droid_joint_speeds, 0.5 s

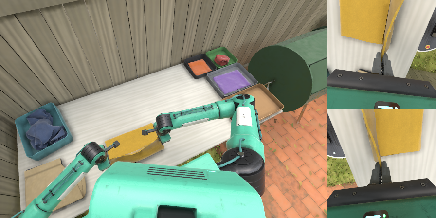R joints 54 47 -86 124 53 -80 -13, 424 -163 147, 9 6 -99, 100 0 9, 3. L joints 32 38 -60 122 44 -96 -23, 428 135 148, 9 -7 -99, -100 0 -9, 3. Torso joints 804. Base. Camera 79 4 1067, 47 -25 -85, -44 -90 2

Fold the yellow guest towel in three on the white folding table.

[0.13, -0.23, 0.12, -0.68, 0.78, -0.17, -0.50, 0.96, 0.24, -0.24, 0.11, -0.69, 0.59, -0.23, -0.31, 1.00, 0.000, 0.000, 0.000, 0.000]
